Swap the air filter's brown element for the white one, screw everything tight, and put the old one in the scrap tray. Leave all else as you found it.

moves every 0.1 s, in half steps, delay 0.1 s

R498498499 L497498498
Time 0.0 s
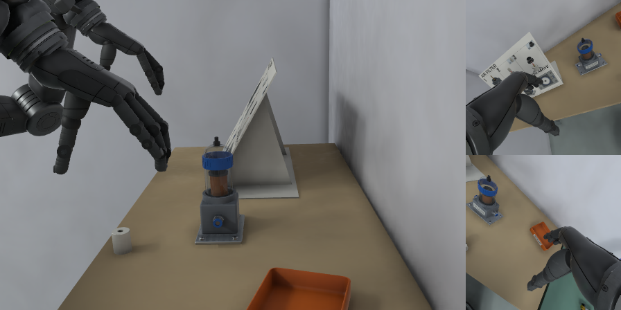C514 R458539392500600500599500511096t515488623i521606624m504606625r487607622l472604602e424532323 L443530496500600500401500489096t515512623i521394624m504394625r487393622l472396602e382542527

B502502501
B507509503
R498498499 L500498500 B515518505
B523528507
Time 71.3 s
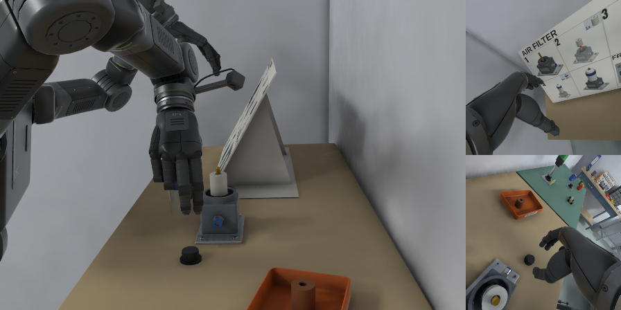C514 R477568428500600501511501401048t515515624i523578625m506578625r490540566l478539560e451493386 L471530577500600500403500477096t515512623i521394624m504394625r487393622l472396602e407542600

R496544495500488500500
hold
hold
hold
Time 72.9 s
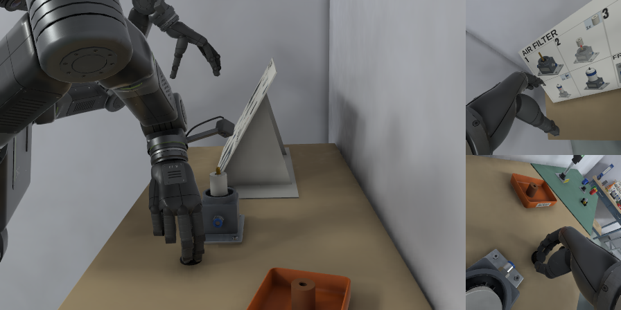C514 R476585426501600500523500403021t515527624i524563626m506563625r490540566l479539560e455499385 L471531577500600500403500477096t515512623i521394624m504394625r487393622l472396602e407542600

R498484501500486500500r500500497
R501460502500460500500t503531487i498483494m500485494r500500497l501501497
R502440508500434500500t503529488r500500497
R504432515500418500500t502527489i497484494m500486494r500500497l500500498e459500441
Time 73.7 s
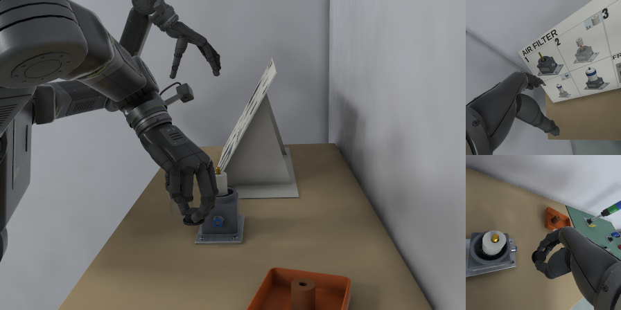C514 R478569432500600500582500443017t515531623i524563625m506562625r490540559l479539554e446500371 L471531577500600500403500477096t515512623i521394624m504394625r487393622l472396602e407542600

R519450547500394500500t501518494i498489496
R520452549500396500500t501517495i498489497m500492497r499501499l500501499
R521456552500400500500i498490497l500501499e487524475
R523458554502404499500t502519494i498489497m500491497r499501499e498514492
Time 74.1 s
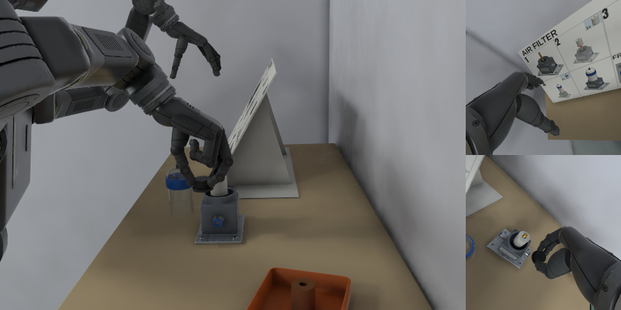C514 R482559441500600499599501511018t515530624i524563625m506562625r490541557l479541552e440508361 L471531577500600500403500477096t515512623i521394624m504394625r487393622l472396602e407542600

R523468554502410499500e511510503
R520486550502420499500e524514510
R514498538502440499500t501518494m500492496r500502499e525512514
R505502519502470501500t501517495i498490497m500493497
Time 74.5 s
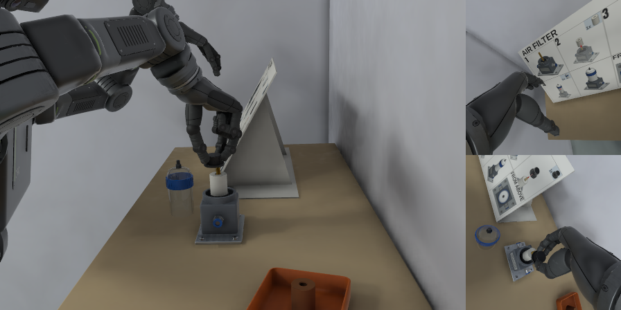C514 R487553451501600499574500567018t516530624i524563626m506562625r490542556l478541551e442510361 L471530577500600500403500477096t515512623i521394624m504394625r487393622l472396602e407542600

hold
Rt501516495
R498500499502500499500
hold
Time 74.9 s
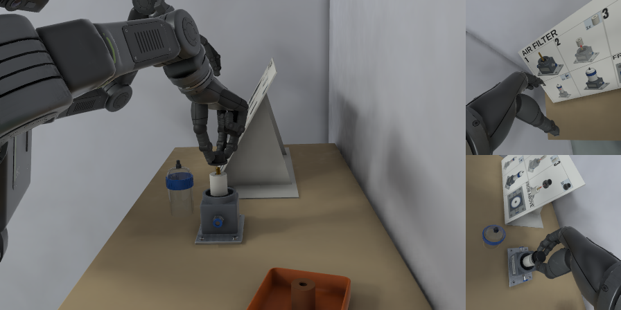C514 R488554454500600500564500577018t516529624i524563626m506562625r490543556l478541551e444511362 L471531577500600500403500477096t515512623i521394624m504394625r487393622l472396602e407542600

hold
R498506501
R498514501
R498520501
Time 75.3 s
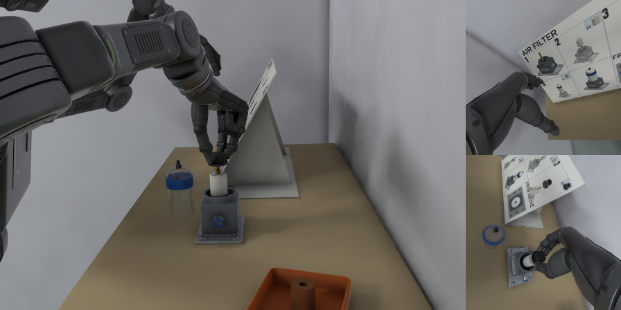C514 R488554454501600500564499577018t516529624i524563626m506562625r490543556l478541551e444511362 L471531577500600500403500477096t515512623i521394624m504394625r487393622l472396602e407542600

R498520501t501517495
R498512499498500501500
R498504499
hold
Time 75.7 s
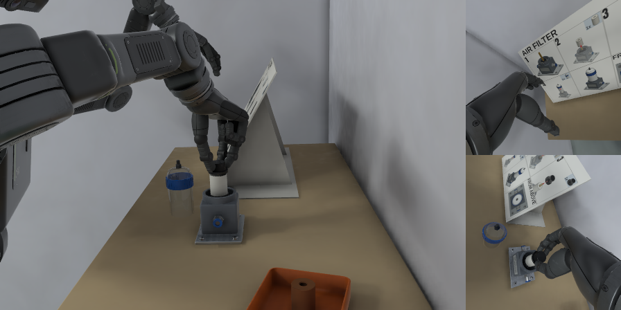C514 R488558454501600500564500577018t515529624i524563626m506562625r490543556l478541551e444513361 L471531577500600500403500477096t515512623i521394624m504394625r487393622l472396602e407542600

hold
R499502498501536502500
R498502499501574502500e504462524
R498502499500598500500
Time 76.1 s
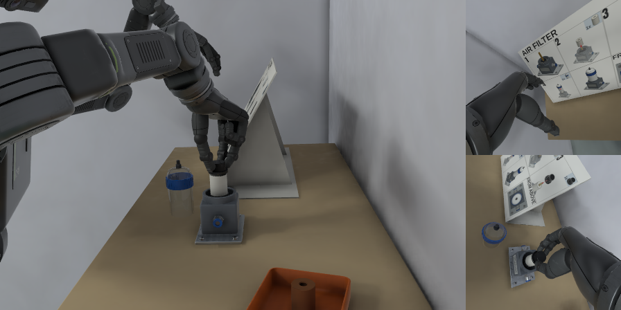C514 R488558454500600500569500572018t515529624i524563626m506562625r490543556l478541551e444512362 L471531577500600500403500477096t515512623i521394624m504394625r487393622l472396602e407542600

R498502501499606498500e520430567
R498502499499614498500
R499502498500618500500e530426608
R499502498498620501500
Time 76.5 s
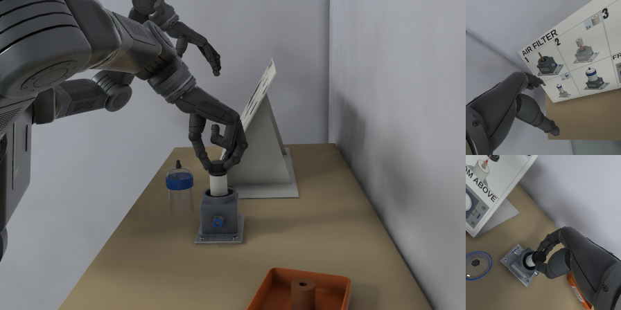C514 R488558454500600500600500509018t515529624i524562626m506562625r490543556l478541551e448499374 L471531577500600500403500477096t515512623i521394624m504394625r487393622l472396602e407542600

R498500499498622501500
R498502499498622501500e528466617
R498502499500622500500
R498502499498620501500
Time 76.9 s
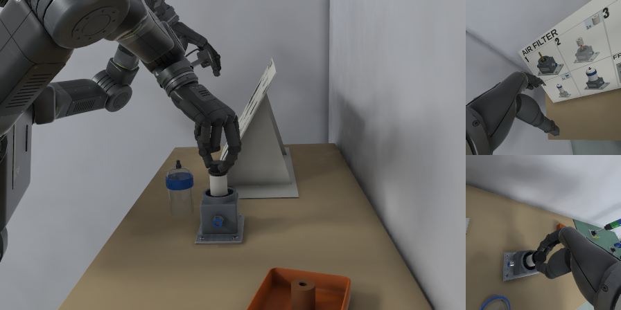C514 R488558454500600501574501433018t514529624i524562625m506562625r490543556l478541551e453489396 L471531577500600500403500477096t515512623i521394624m504394625r487393622l472396602e407542600

R498502499498620501500e521506577
R498502499498622501500t503518495m500493498
R498502499500622500500
R497502497500620500500e518520528
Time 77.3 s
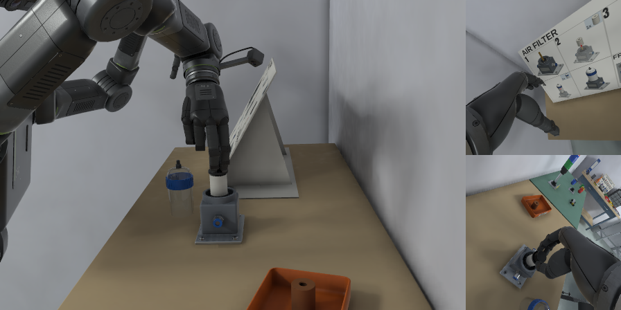C514 R488558454500600500500500400018t514529624i524562625m506562625r490543556l478541551e457489412 L471531577500600500403500477096t515512623i521394624m504394625r487393622l472396602e407542600

R497502497500620500500
R498502499500620500500t503516495
R498502499502622499500e509514481
R499502498502622499500m500494498e509520456
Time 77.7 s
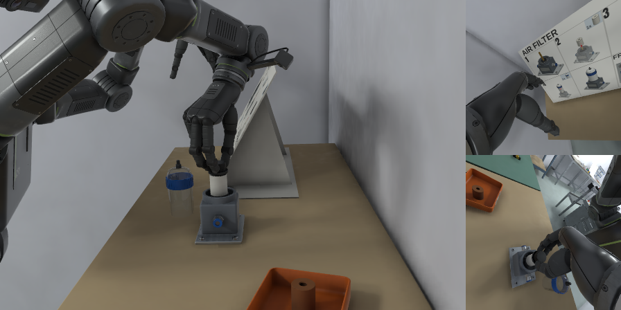C514 R488558454501600499427500432018t515529624i524562626m506562625r490543556l478541551e460493414 L471531577500600500403500477096t515512623i521394624m504394625r487393622l472396602e407542600

R499500498502620499500t502516495e509532427
R499502496502622501500e505542403
R499502496502620501500e493542392
R499502496502622499500e481540387
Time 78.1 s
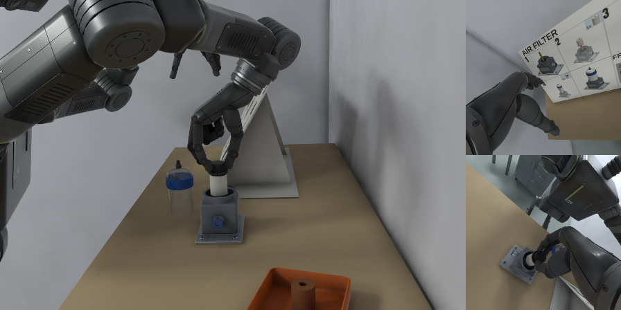C514 R488558454501600499400501508018t516529624i524562626m506562625r490543556l478541551e461498402 L471531577500600500403500477096t515512623i521394624m504394625r487393622l472396602e407542600

R498502499502622499500e466528391
R499502498502622499500e450518395
R499502496502622499500e445514405
R499502496502620499500
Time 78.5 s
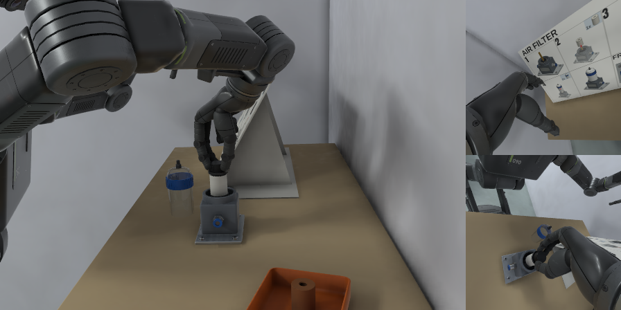C514 R488558454500600499438501579018t516529624i524562625m506562625r490543556l478541551e455503380 L471531577500600500403500477096t515512623i521394624m504394625r487393622l472396602e407542600

R498502499502618499500
R498500499502598499500t501510497i499494498m500496499e442470464
R498500499502556499500t500502500i500499500m500499500
Rt500499500i500501500m500501500
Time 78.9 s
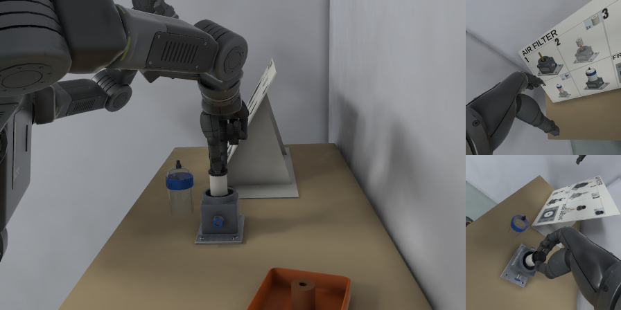C514 R488558454500600500512500599018t515529624i524562625m507562625r490543556l478541551e443500368 L471531577500600500403500477096t515512623i521394624m504394625r487393622l472396602e407542600

Rt501499500i500502500m500501500
Rt501498500i500502500m500502500
Rt501498500i500503500m500503500
Rt500493500i500508500m500510500r500498502l500499502
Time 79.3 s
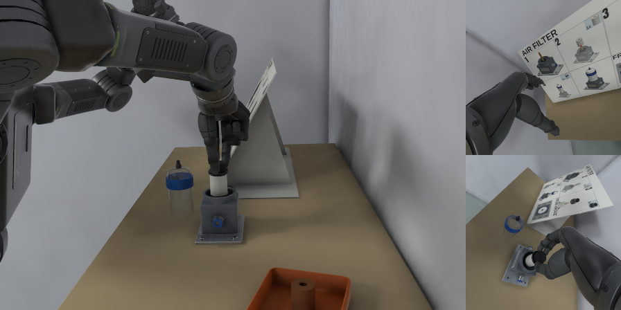C514 R488558454500600500519500598023t516526624i524565626m506563625r490543556l478541551e441499367 L471531577500600500403500477096t515512623i521394624m504394625r487393622l472396602e407542600

Rt500494500m500511500r500499504l500499503
R498498499500498500500t499496500m500511501r500498507l501497504
R498498499500472500500m500503500l501499505
R500498500498432501500m500499500r500499503
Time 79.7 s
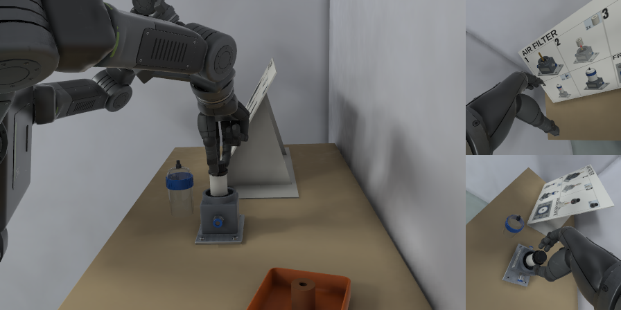C514 R487559454500600500518500598038t515521624i524572626m506575625r490541561l478539555e441500367 L471531577500600500403500477096t515512623i521394624m504394625r487393622l472396602e407542600

R500500500498400501500m500497500r500500502l500500503
R500498500500386500500r500500502
R498498501501382502500l500500502
R496496501501382502500r500500502
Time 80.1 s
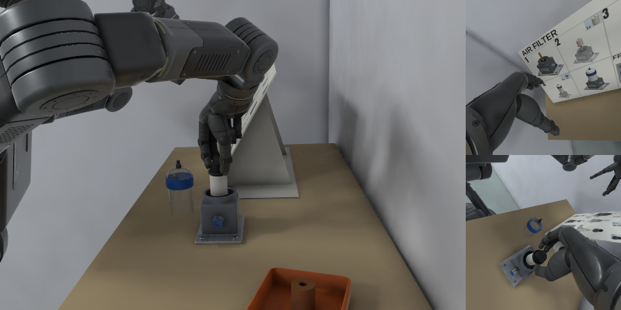C514 R488559454501600500451501587037t515521624i524573626m506572625r490541564l478539558e452507373 L471531577500600500403500477096t515512623i521394624m504394625r487393622l472396602e407542600

R496498501500382500500
R498498501500382500500e547504595
R498498499498382501500r500499501
R498496499498382501500e527490592
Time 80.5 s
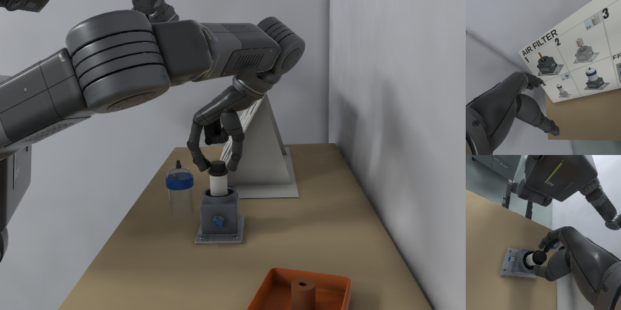C514 R488558454500600501403500524037t515521624i524573626m506572625r490541565l478539559e463510390 L471530577500600500403500477096t515512623i521394624m504394625r487393622l472396602e407542600

R498498499498382499500e508468583
R498496501498382499500e488436584
R498496499498382499500e477432568
R498496499498382499500e470436550
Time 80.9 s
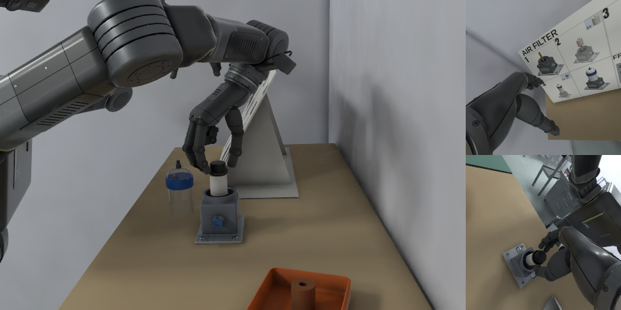C514 R488558454499600501416500446037t515521624i524573626m506572625r490540566l478539559e465504407 L471531577500600500403500477096t515512623i521394624m504394625r487393622l472396602e407542600

R499496496499382498500e472450526
R499496496499382498500e466448511
R499498496500382500500e466456491
R499496498500382500500
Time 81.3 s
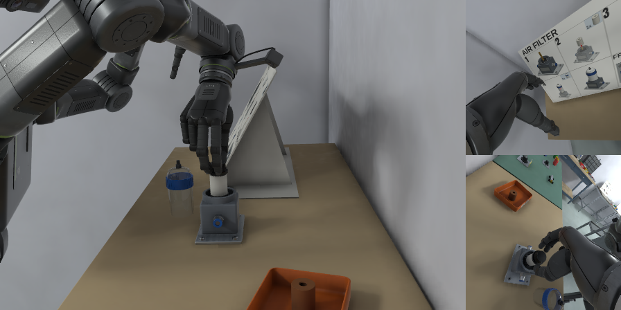C514 R488558454500600500482500402037t515521624i524573626m506572625r490540566l478539559e459493413 L471531577500600500403500477096t515512623i521394624m504394625r487393622l472396602e407542600

R498498499500382500500e479486448
R499498496500382500500
R497498497500384500500
R498498499500384500500
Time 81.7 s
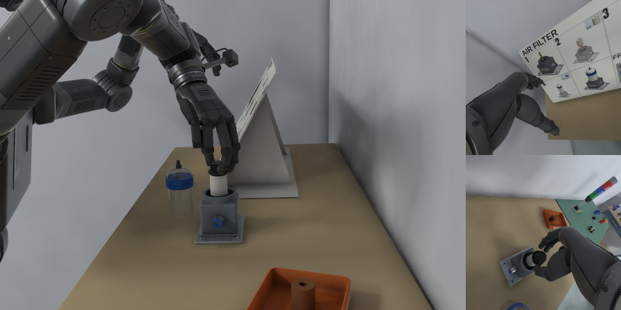C514 R488558454499600500560500420037t515521624i524573626m506572625r490540566l478539559e454488403 L471531577500600500403500477096t515512623i521394624m504394625r487393622l472396602e407542600

R498496499500384500500
R499496498500382500500
R499498496502400499500t500505500i500493500m500495500
R499500496502426499500t500511500i500489500m500489500
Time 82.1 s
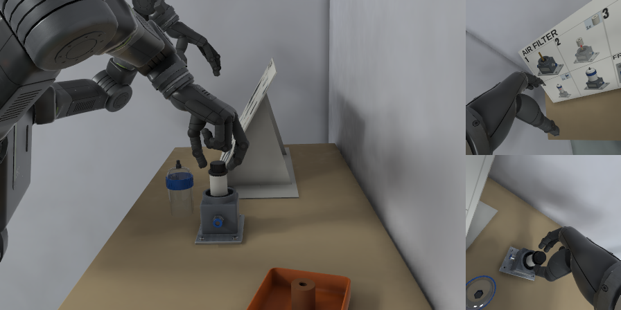C514 R488558454500600499599500488037t515521624i524572626m506572625r490540566l478539559e451495382 L471531577500600500403500477096t515512623i521394624m504394625r487393622l472396602e407542600

R499498498502456499500t500505499i499497499m500498499
R499498498500476500500t502518495i499491497m499492497r500501498l501500498e490510480
R498498499500514500500t500499500i500497500m500497500r500501500l501500500
R498498499500562500500t501511498i499493499m500493499r500500499l500500499
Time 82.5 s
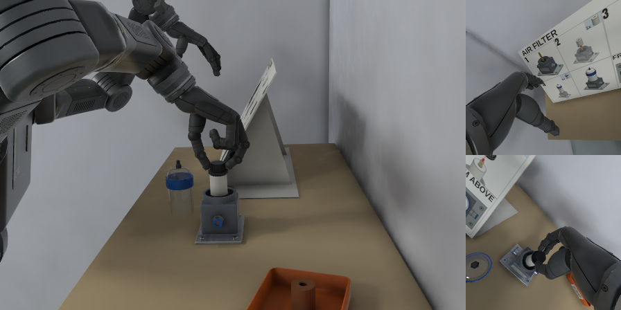C514 R487558454500600499599500516020t516529623i524564624m506564624r490540565l479539559e448502372 L471531577500600500403500477096t515512623i521394624m504394625r487393622l472396602e407542600

R500498500500598500500t502524492i498486496m500489496r500500497l500500498e527446592
R498500501500612500500t504537483i497481492m499484492r500500497
R498498501499614498500t505534485i497483493m499486493r500500497l501501497
R499498498500614500500t506532486i497483494m499486494r500500497e524472603
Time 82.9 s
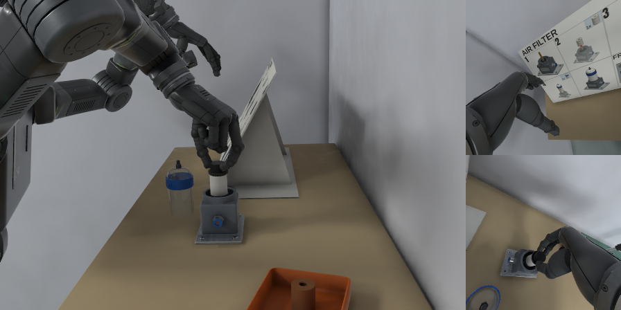C514 R487558454500600500588500453017t513530623i524562625m506562624r490540563l479539557e452494386 L471531577500600500403500477096t515512623i521394624m504394625r487393622l472396602e407542600

R499498498500614500500t506529488i497484494l501501498
R499498498500614500500t506527489i498485495m500488495r500500497l500500498
R499500498498616501500t505524491i498486495m500489495r500500497l500500498e510490580
R499500498500614500500t505522492i498488496m500490496l500500498e503488570
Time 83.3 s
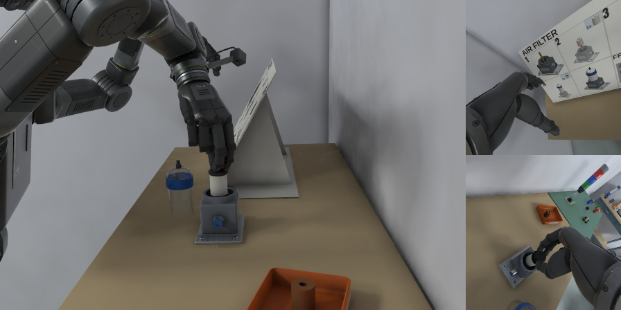C514 R487558454500600500529500404017t514530624i524563625m506562624r490540560l479540554e457490405 L471531577500600500403500477096t515512623i521394624m504394625r487393622l472396602e407542600

R499498498500614500500t504520494i497489497m500492497r500501498l500501498
R499500496502614499500t504518494r500501498l500501498e514516529
R499500496502614501500t503517495i498489497m500493497
R499500498500612500500t503517495i499490497r500501499l500501499
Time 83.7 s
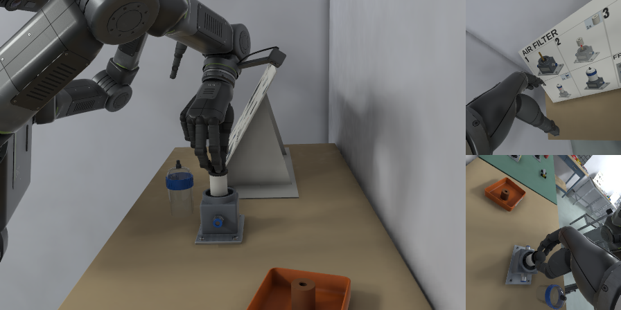C514 R487558454501600500453500412018t515530624i523563626m506562624r490541557l478541552e458490415 L471531577500600500403500477096t515512623i521394624m504394625r487393622l472396602e407542600

R499500496500614500500
R499500496502614499500r499501499e512522459
R499500496502614499500r499501499e513532434
R499500496502612499500t504518494e510540414
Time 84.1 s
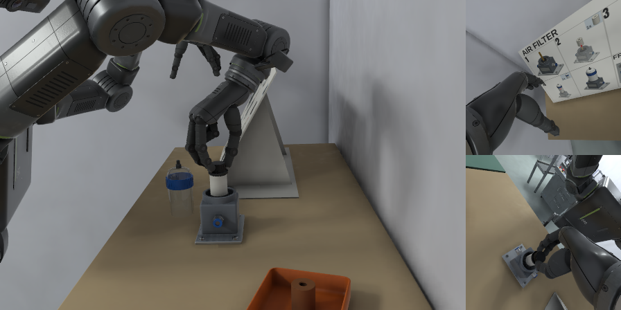C514 R488558454501600499404500471018t515529624i524563626m506562624r490542556l478542551e460494412 L471531577500600500403500477096t515512623i521394624m504394625r487393622l472396602e407542600

R499500496502614499500e498538401
R499500496502614499500e485536394
R499498496502614499500t504519494i497489496r500501500e473530393
R497498497504614499500e461524395
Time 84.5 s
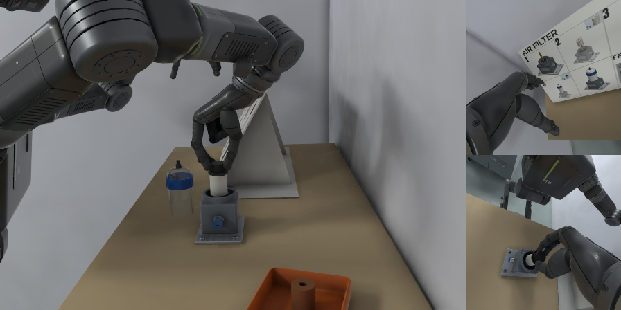C514 R488558454500600498412501547018t515529624i524563626m506562624r490542556l478542551e460500394 L471531577500600500403500477096t515512623i521394624m504394625r487393622l472396602e407542600

R497498497504614499500m500492497e451522397
R497500497502614499500t504520493i498488496e445518407
R497500497502614499500t504521493e441506423
R497498497501612498500
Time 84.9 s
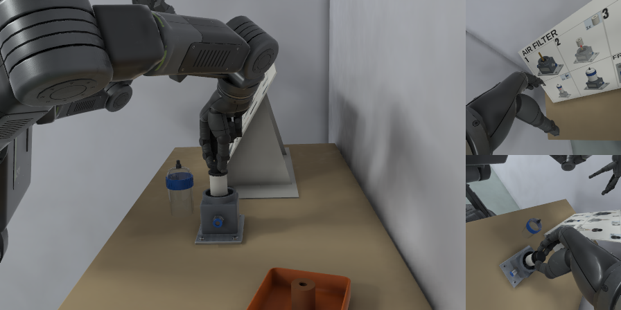C514 R488558454499600499471501596018t515530624i523563625m506562624r490543556l478542551e452504374 L471531577500600500403500477096t515512623i521394624m504394625r487393622l472396602e407542600

R496498499501588498500t502511497i499494498m500496498
R496498499501544498500t500499500i500499500m500499500e475490484
Rt500499500i500501500m500501500
Rt500498500i500502500m500501500
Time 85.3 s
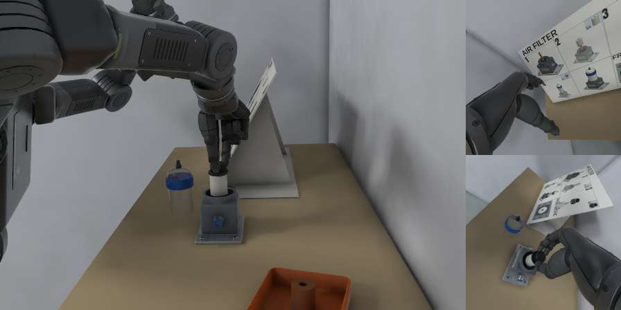C514 R488558454500600500520500598020t515528624i524564626m506563625r490543556l478542551e442501367 L471531577500600500403500477096t515512623i521394624m504394625r487393622l472396602e407542600

Rt501498500i500502500m500502500
Rt501498500i500503500m500503500
Rt500494500i500507500m500508500r500498503l501498502
Rt500495500m500508500r500497504l500499503
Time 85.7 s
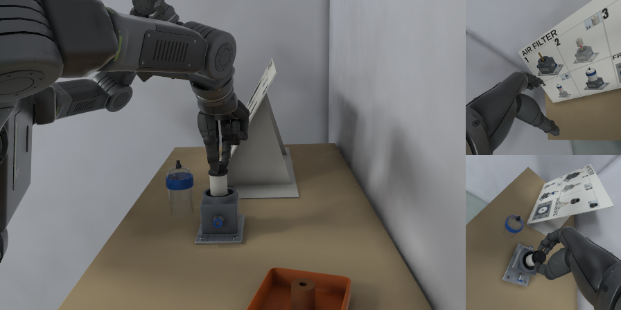C514 R487558454500600500519500598025t516526624i524567626m506566625r490543556l478542551e442502366 L471531577500600500403500477096t515512623i521394624m504394625r487393622l472396602e407542600

R499498498500496500500r500498506l501498506
R499498498500464500500m500502501r500499503l500499504
R499498498500424500500r500500502
R500500500500394500500r500500502l500500502
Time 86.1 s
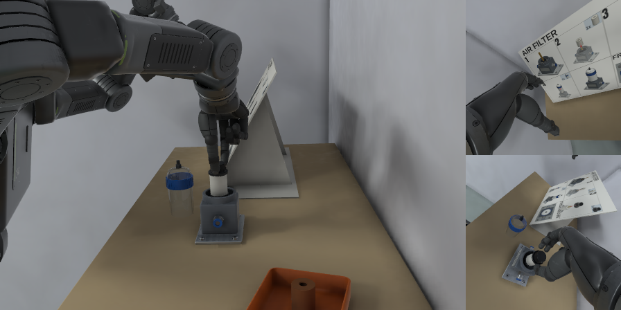C514 R487558454500600499504501600036t515522624i524572626m506573625r490540562l478540556e443503367 L471530577500600500403500477096t515512623i521394624m504394625r487393622l472396602e407542600

R501500502501384502500
R499498502501382502500r500500502
R496498501500382500500r500500502l500500502e562508591
R496498499500382500500r500500502
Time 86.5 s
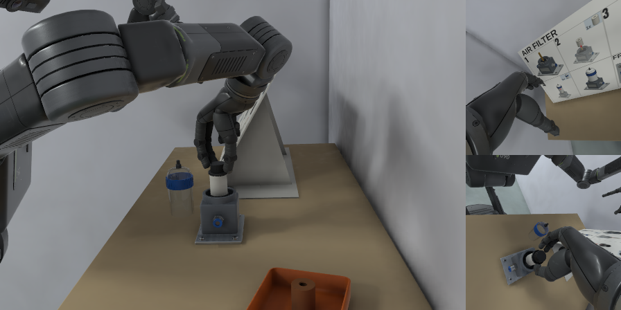C514 R488558454500600500432500573036t515521624i524572626m506573626r490540564l478540558e457510378 L471531577500600500403500477096t515512623i521394624m504394625r487393622l472396602e407542600

R496498499498382501500r500500502
R498498501498382501500l501499501
R498498501498382499500e521478592
R498498501498382499500e500446589
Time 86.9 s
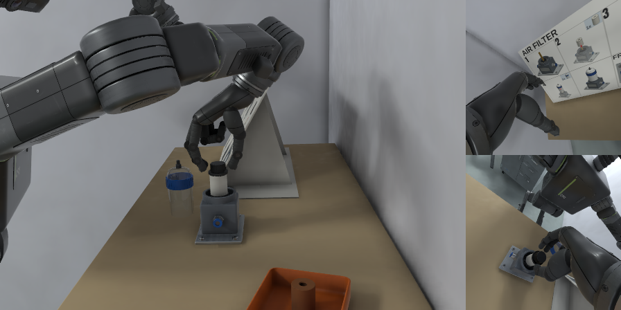C514 R488558454500600501400500500036t515521624i524572626m506573626r490540566l478539560e466511395 L471531577500600500403500477096t515512623i521394624m504394625r487393622l472396602e407542600

R498496499498382499500e483428581
R497496497498382499500e476434565
R499496496498382499500e471440545
R499498496499382498500e473452524
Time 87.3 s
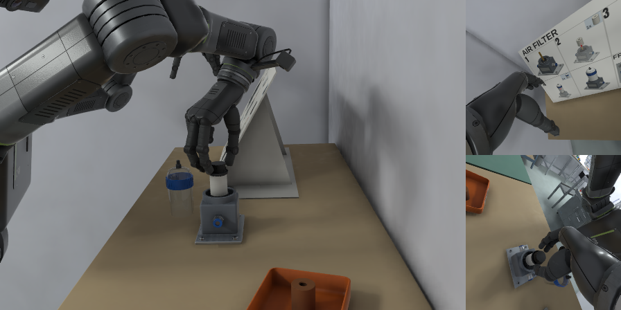C514 R487558454500600500432500427036t515521624i524572626m506573626r490540566l479539560e464499410 L471531577500600500403500477096t515512623i521394624m504394625r487393622l472396602e407542600

R499498498500382500500e467450507
R499498496500382500500e468458488
R497496497498384501500
R498498499500382500500
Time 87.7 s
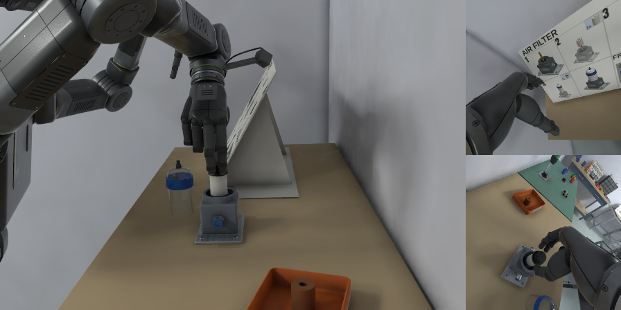C514 R488558454500600500506500400036t515521624i524572626m506573626r490540566l479539560e457490412 L471531577500600500403500477096t515512623i521394624m504394625r487393622l472396602e407542600

R499498498500382500500e480498429
R499498498500384500500
R498496499500384500500
R498498499502382499500
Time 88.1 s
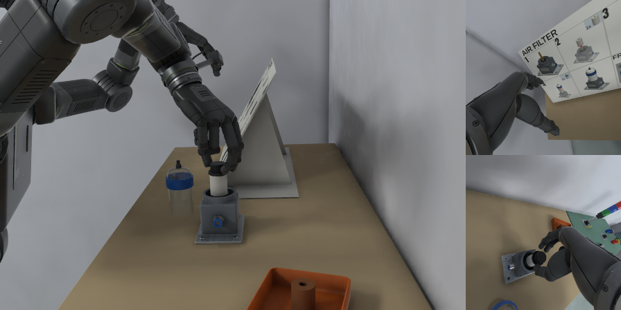C514 R488558454499600499577500436036t515521624i524572626m506573626r490540566l479539560e453489398 L471531577500600500403500478096t515512623i521394624m504394625r487393622l472396602e407542600

R497498497502384499500i500498500m500498500
R498498494500406500500t500506501i500493500m500493500
R499498496500432500500t500511501i500489500m500489500
R499498498502460499500t500507499i500496499m500496499l500500499
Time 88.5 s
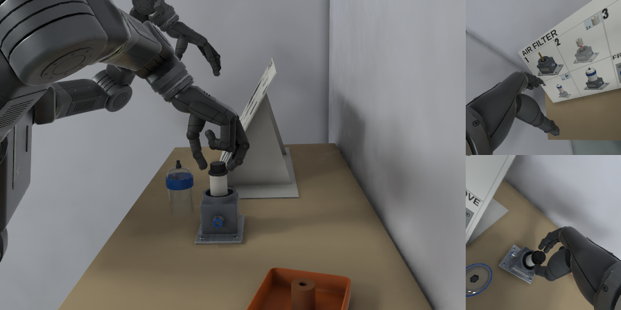C514 R488558454500600499600500504030t515524624i524568626m506569626r490540566l479539560e449499377 L471530577500600500403500477096t515512623i521394624m504394625r487393622l472396602e407542600

R498498501502480499500t500501500i500498500m500498500
R498498501500524500500t500503499i500497499m500498499
R498500501500572500500t501515496i499491498m500492497r500500498l500500499e521454567
R498500501500602500500t502528490i498485495m500486494r500500497l501500497
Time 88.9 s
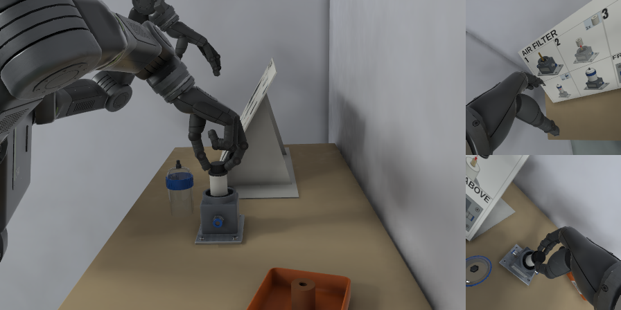C514 R488558454500600500600500504022t515528624i524564625m506564625r490540566l479539559e449502373 L471530577500600500403500477096t515512623i521394624m504394625r487393622l472396602e407542600

R498498501500612500500e526446609
R499498498500614500500t504527490m499487495r500500497
R499498498500614500500t505528489i497486495r500500497l501501497
R499498498500614500500e524488593
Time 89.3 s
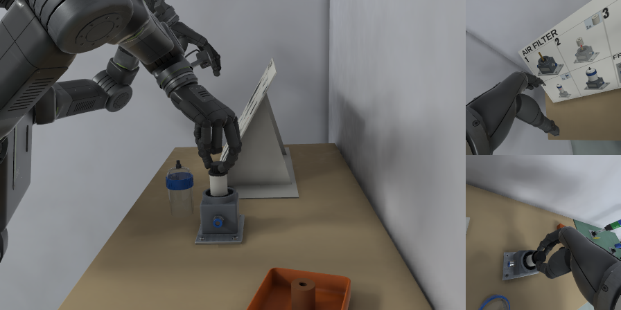C514 R487558454500600500575500434018t514530624i524562625m506562625r490540562l479539556e453492393 L471531577500600500403500477096t515512623i521394624m504394625r487393622l472396602e407542600

R499498498498616501500t505525491i498488496m500489495r500500497
R499498498498616501500t504523492m500490496r500501497l500500498
R499498498500616500500t504521493i498489497l500500498e517510553
R499498498500614500500t504520494i498490497m500491497r500501497
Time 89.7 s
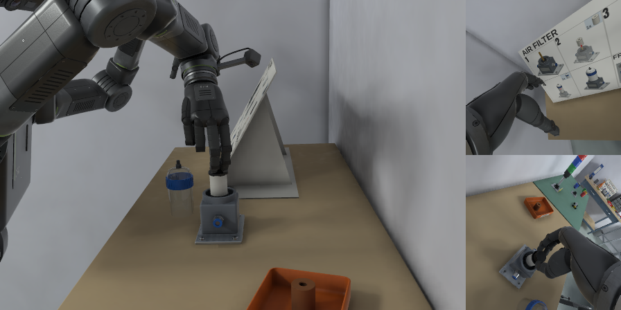C514 R487558454500600500506500400018t514530624i525562625m506562625r490540559l479540553e458491409 L471531577500600500403500477096t515512623i521394624m504394625r487393622l472396602e407542600

R499498496500614500500t504518494i498491497m500492497l500501499
R499500496502614499500t503517495i498491497r500501498l500501499
R499498496502614499500t503516495m499493497e509514495
R499498496502614499500r499501499l500501499
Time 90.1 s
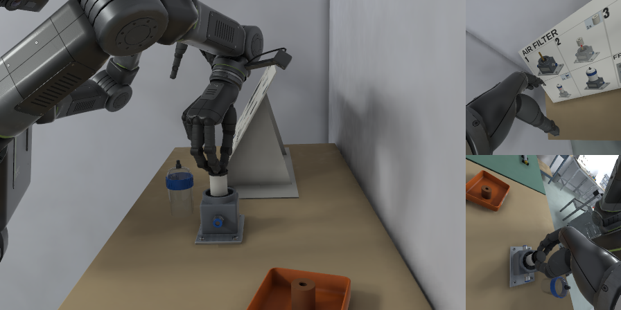C514 R487558454501600500434500425018t515530624i524563625m506562625r490541557l479541552e461494414 L471531577500600500403500477096t515512623i521394624m504394625r487393622l472396602e407542600

R499498498502614499500r499502499
R499498496502614501500t502518494m500493497e503520441
R499498496502614501500t502519494i498490497m500492497e501530419
R499500496502614499500t502520494i498489497e496536404
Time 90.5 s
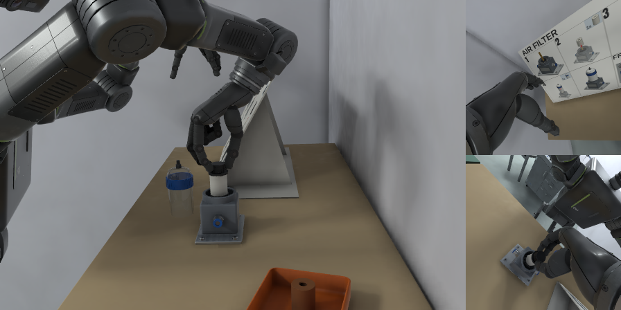C514 R488558454500600499400500494018t516529624i524563625m505562625r490543556l478542551e461496407 L471531577500600500403500477096t515512623i521394624m504394625r487393622l472396602e407542600

R497498497502614499500e485536394
R497498497502616499500e472534390
R497498497502614499500
R499498496502614499500t503519494i499491497m500493497e449514404
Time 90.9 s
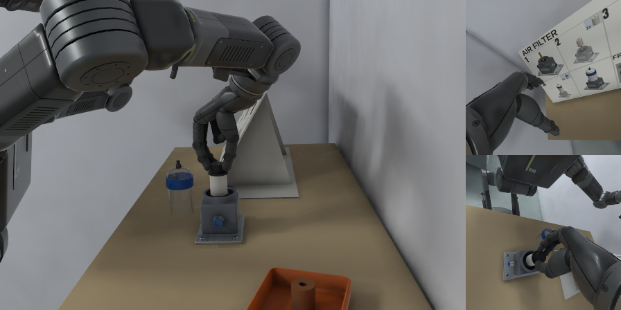C514 R488558454500600499425501566018t515530624i523563625m505562625r490543556l478542551e458502387 L471531577500600500403500477096t515512623i521394624m504394625r487393622l472396602e407542600

R498498499502614499500e446518409
R498498499504614499500t503517495
R498498499501612498500t502515496i499492498m501494498e438482447
R498498499501580498500t501507498i499496499m500497499
